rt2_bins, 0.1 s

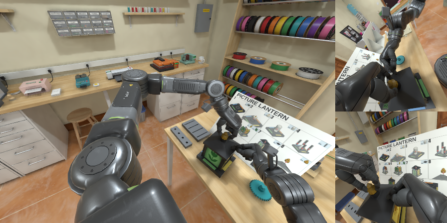R 462 193 1016, -9 82 -56, 99 12 1, 0, tips 8 54 119, 18 42 123, 6 44 71, -10 40 66, -21 39 59. L 453 246 1051, 1 1 -100, -35 94 0, 11, tips 16 -29 123, 15 -66 125, 6 -45 63, -10 -43 56, -22 -42 51. Base. Head 57 38. Camera 39 73 1477, 42 66 -62, 84 -54 0

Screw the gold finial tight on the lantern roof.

0 128 128 128 128 128 128 255 128 128 128 128 128 128 128 128 128 128 128 128 128 128 128 128 128 128 127 127 91 255 128 128 128 128 128 128 128 128 128 128 128 128 128 128 128 128 128 128 128 128
